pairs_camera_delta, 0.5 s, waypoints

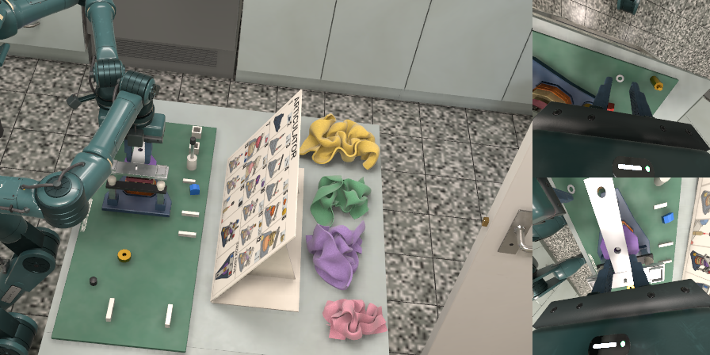R -284 -47 1868, -10 65 75, 99 11 4, 30. L -373 -97 2032, -10 66 75, -3 -75 66, 32. Base. Camera 1543, 10 -66 -75

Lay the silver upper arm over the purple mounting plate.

R: position x=+0 y=+5 z=+7 grip=-28 | L: position x=+0 y=+0 z=+0 | base forward=+0 left=+0 turn_left=+0.0
